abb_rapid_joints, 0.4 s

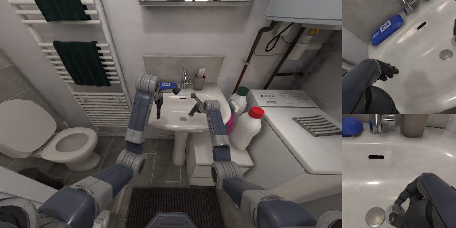R joints -2 47 -1 60 7 -61 37, 720 -125 277, 20 46 -86, 92 -40 0, 5, tips 16 34 124, 16 62 125, 7 45 64, -10 42 58, -21 41 52. L joints -13 55 -5 86 -6 -105 14, 587 79 410, 0 0 -100, -100 0 0, 96, tips 15 12 123, 21 -106 124, 4 -106 125, -13 -107 122, -28 -104 102. Torso joints 499. Camera 118 2 810, 73 2 -68, 3 -100 0
T_ROB_R: MoveAbsJ [-2.3,47.1,-1.1,60.0,6.5,-61.1,36.5], vmax, fine, tool0;
T_ROB_R: g_MoveTo 4.7;
T_ROB_R: Set_thumb [16.2,33.6,123.9];
T_ROB_R: Set_index [15.9,61.9,125.1];
T_ROB_R: Set_middle [6.6,44.7,63.9];
T_ROB_R: Set_ring [-10.1,42.3,57.5];
T_ROB_R: Set_little [-21.3,41.1,52.3];
T_ROB_L: MoveAbsJ [-12.8,54.9,-5.5,86.2,-6.2,-105.2,13.9], vmax, fine, tool0;
T_ROB_L: g_MoveTo 96.0;
T_ROB_L: Set_thumb [15.0,12.0,123.1];
T_ROB_L: Set_index [21.1,-105.7,124.2];
T_ROB_L: Set_middle [4.0,-106.2,125.3];
T_ROB_L: Set_ring [-12.6,-106.9,121.5];
T_ROB_L: Set_little [-28.2,-104.4,102.2];
Set_torso [498.6];

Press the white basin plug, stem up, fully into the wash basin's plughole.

T_ROB_R: MoveAbsJ [-3.0,47.3,-1.2,57.5,6.0,-58.7,37.3], vmax, fine, tool0;
T_ROB_R: g_MoveTo 0.0;
T_ROB_R: Set_thumb [17.1,40.5,121.9];
T_ROB_R: Set_index [16.7,55.6,123.2];
T_ROB_R: Set_middle [6.6,44.8,63.9];
T_ROB_R: Set_ring [-10.5,41.9,57.1];
T_ROB_R: Set_little [-20.8,40.3,52.7];
T_ROB_L: MoveAbsJ [-12.8,54.9,-5.5,86.2,-6.1,-105.2,13.9], vmax, fine, tool0;
